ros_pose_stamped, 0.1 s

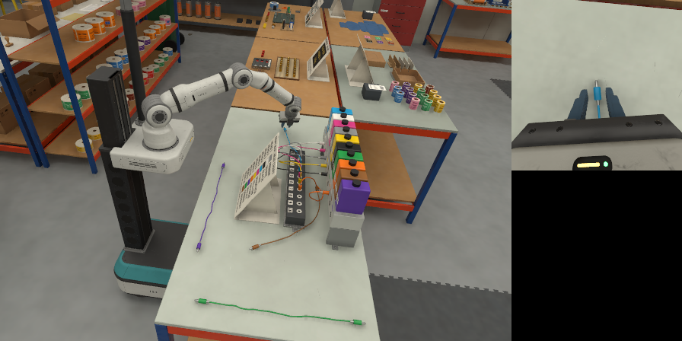R 633 472 42, -12 49 -87, 97 24 0, 30. Base. Camera 599 -1275 1066, -5 78 -62, 99 12 7
pose: {position: {x: 0.6335, y: 0.4722, z: 0.0422}, orientation: {x: -0.594, y: -0.762, z: -0.159, w: 0.205}}
gripper: {position: 0.0304}
base: {forward: 0.0000, left: 0.0000, turn_left: 0.000}

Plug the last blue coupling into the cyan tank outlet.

pose: {position: {x: 0.6338, y: 0.4712, z: 0.0278}, orientation: {x: -0.594, y: -0.761, z: -0.160, w: 0.206}}
base: {forward: 0.0001, left: 0.0000, turn_left: 0.000}
